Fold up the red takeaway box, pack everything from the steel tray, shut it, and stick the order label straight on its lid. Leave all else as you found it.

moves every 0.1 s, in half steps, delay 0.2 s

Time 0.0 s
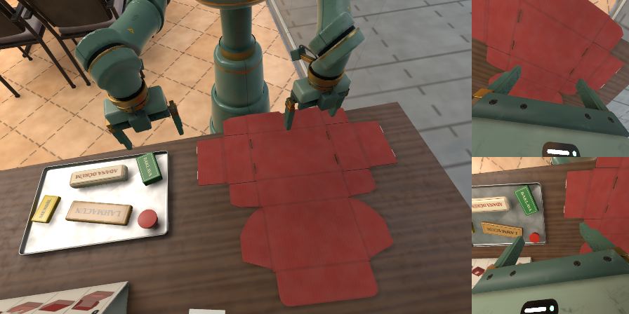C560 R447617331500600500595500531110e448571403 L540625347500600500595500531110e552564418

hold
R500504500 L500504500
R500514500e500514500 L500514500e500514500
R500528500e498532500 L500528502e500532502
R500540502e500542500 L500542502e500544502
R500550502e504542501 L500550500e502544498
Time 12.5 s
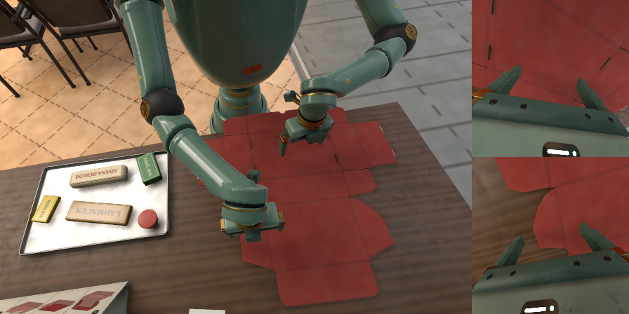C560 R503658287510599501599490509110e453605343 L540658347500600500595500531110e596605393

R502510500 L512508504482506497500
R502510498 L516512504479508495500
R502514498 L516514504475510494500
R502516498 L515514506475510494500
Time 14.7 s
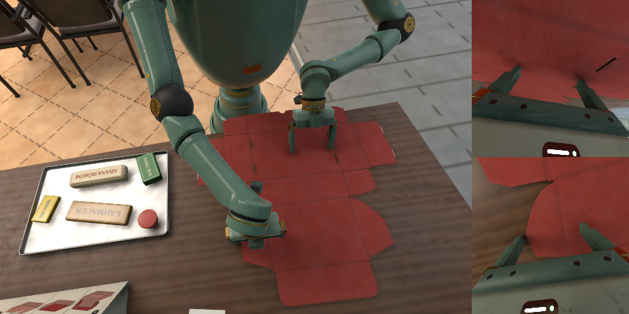C560 R505668285510599501599490509110e459603343 L551668350505582443600500509110e609613419

L500504500
L500506500
L500500500
hold
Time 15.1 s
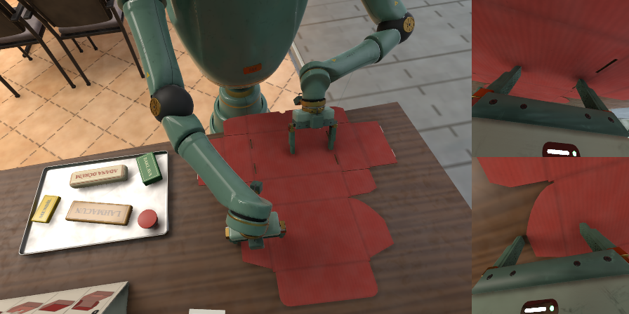C560 R505668285510599501599490509110e459603343 L551669350505582443600500509110e609613419

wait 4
L500502500
L500504500
L500506500
L500508500
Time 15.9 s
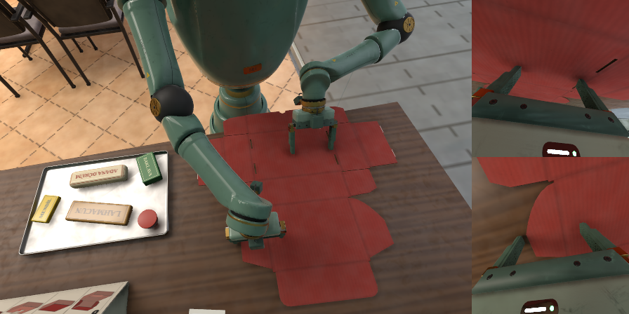C560 R505668285510599501599490509110e459603343 L551669350505582443600500509110e609613419

L500510500
L500512500
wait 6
R500502500
R500504500
R500504500
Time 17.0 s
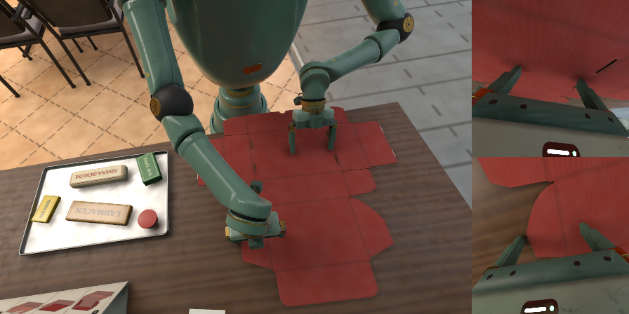C560 R505668285510599501599490509110e459603343 L551669350506581442600500509110e609613419

R500504500
hold
R500504498
hold
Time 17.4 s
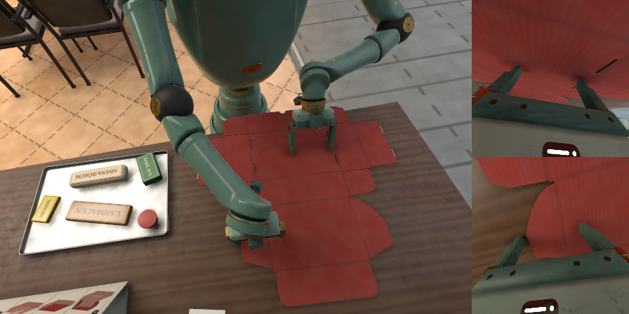C560 R505669285510599501599490509110e459604343 L551669350506581442600500509110e609613419

R500500498 L500500500500500500500
hold
hold
hold
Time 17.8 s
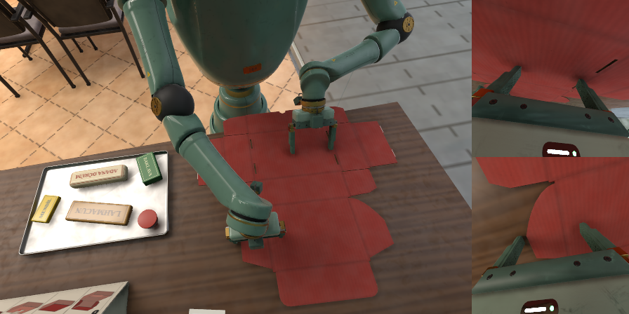C560 R505669285510600501599490509110e459603343 L551669350506581442600500509110e609614419

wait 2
L500502500
L500508500
L500510500
L500514500
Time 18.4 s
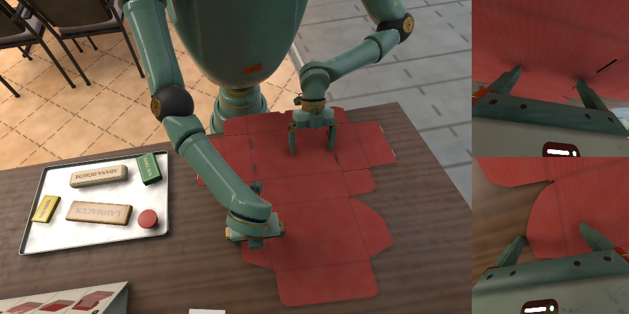C560 R505669285510599501599490509110e459603343 L551669350506581442600500509110e609614419

hold
L500516500
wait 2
L500514500
hold
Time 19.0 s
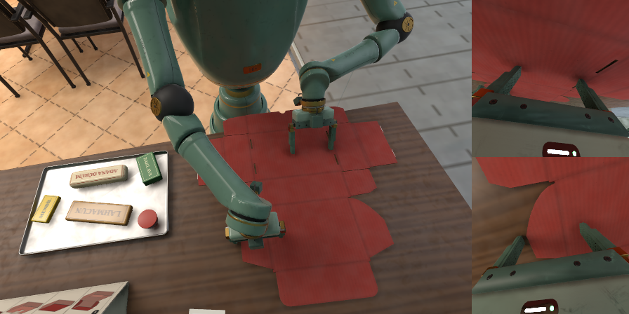C560 R505669285510599501599490509110e459603343 L551669350506581441600500509110e609614419

hold
L500516500
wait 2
R503502496
R505502497
R507502497
R507504497
R507504497
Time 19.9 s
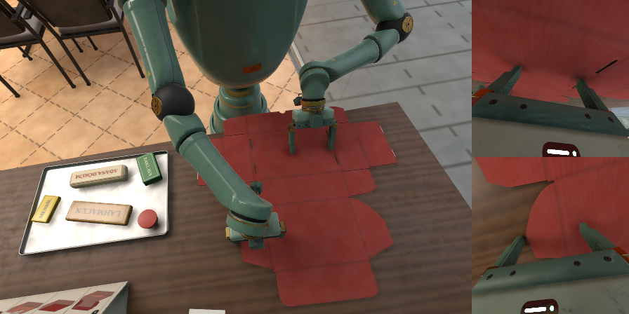C560 R505669285510599501599490509110e460602343 L551669350506581441600500509110e609614419

R509502497
R510502498
R509502497
R508502499
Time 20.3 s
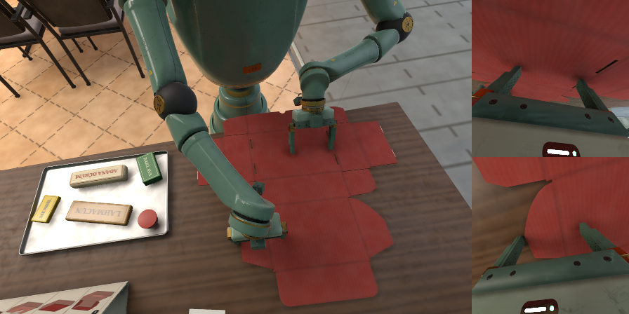C560 R506669284509600501599491509110e462601343 L551669350506581441600500509110e609614419

R508502501
R508502501
hold
hold
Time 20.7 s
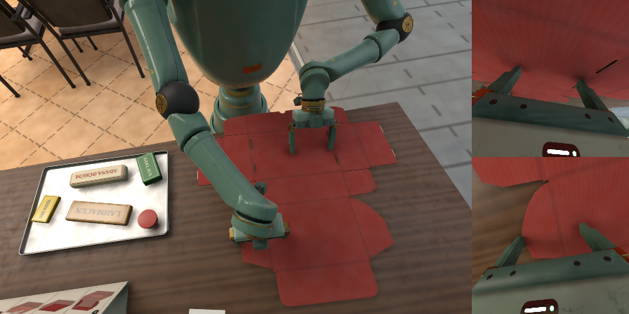C560 R507669284509600501599491509110e463601343 L551669350506581441600500509110e609614420

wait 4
R506496501501500494500
R506492501
R506488501501500492500
R506486499501500492500
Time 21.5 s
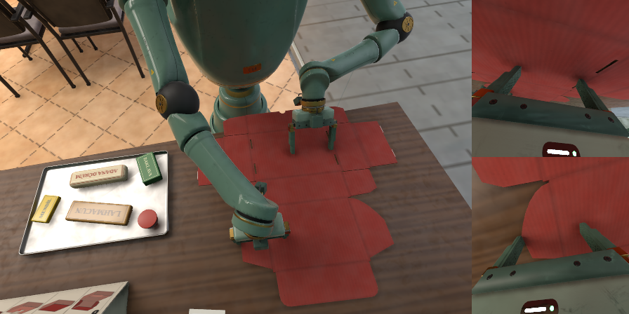C560 R507669284510599501599490509110e462601343 L551669350506581441600500509110e609614420

R500486498501500494500
R500488498501500494500
R502490498501500494500
R504488501501500496500
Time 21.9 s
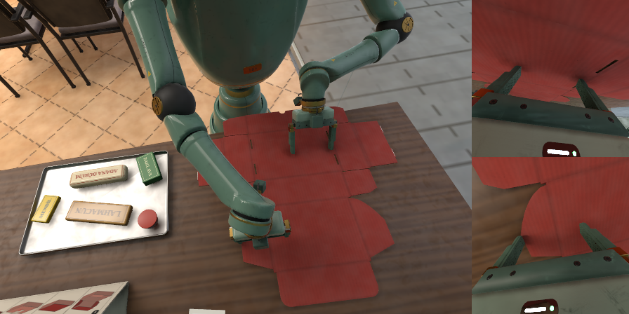C560 R508666285515599501598485509110e459603343 L551669350506581441600500510110e609614420

R502488500501502496500
R502488498501500494500
R502488498501500494500
R504486501501500494500
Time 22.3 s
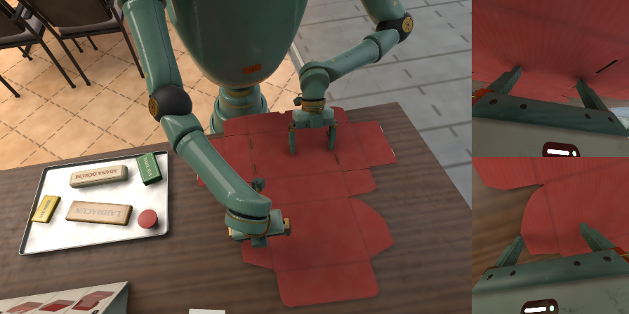C560 R509663285519598501598481509110e457604343 L551669350506581441600500510110e609614420

R504488501501500494500
R504490499
R502494498500500498500
hold
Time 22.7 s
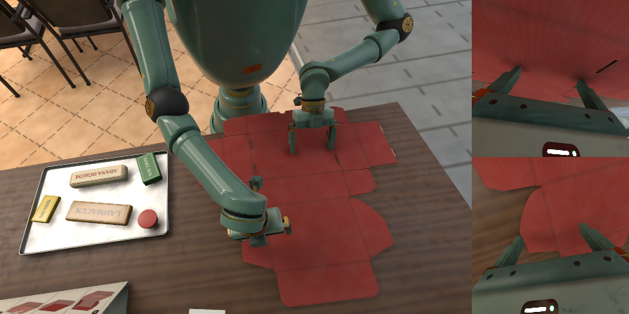C560 R509660285523597502597477509110e456604343 L551669350506581441600500510110e609614420

hold
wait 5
L500520500
L500522500
hold
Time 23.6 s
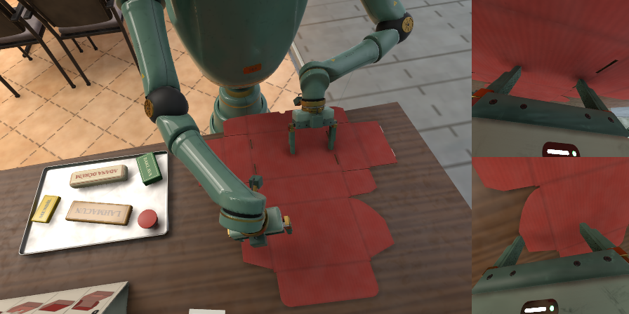C560 R510660285524597502597476509110e456604343 L551669350506581441600500510110e609614420

L500524500
hold
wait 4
R494504497502500502500
R490510497501500506500
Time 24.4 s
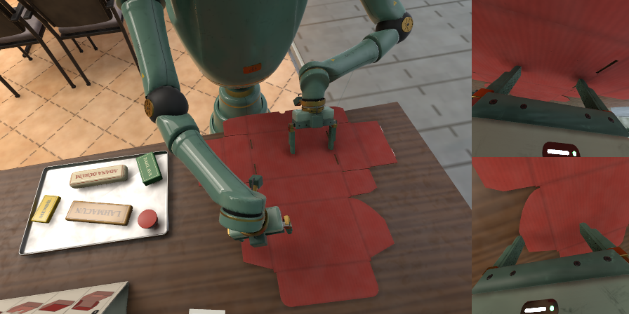C560 R510660285524597502597476509110e456604343 L551669350506580441600500510110e609614420

R488516496499500508500
R486520496499500510500
R488522496500500512500
R496522497500500512500
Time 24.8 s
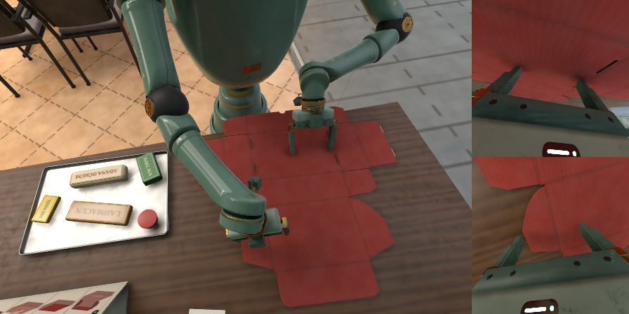C560 R507663285518598501598482509110e456604343 L551669350506580441600500510110e609614420

R500522498498500512500
R498522498498500512500
R500518498499500508500
R500514498499500506500
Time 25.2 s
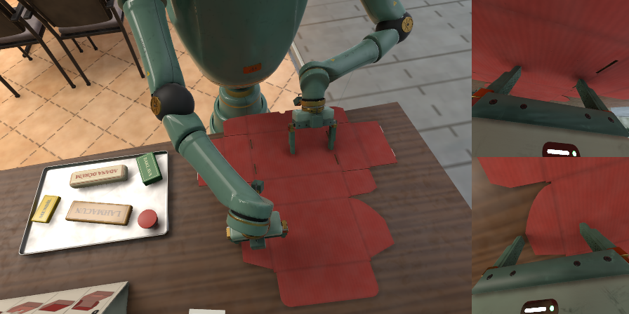C560 R506667284509600501599491509110e461602343 L551669350506580441600500510110e609614420

R500510500
hold
hold
hold
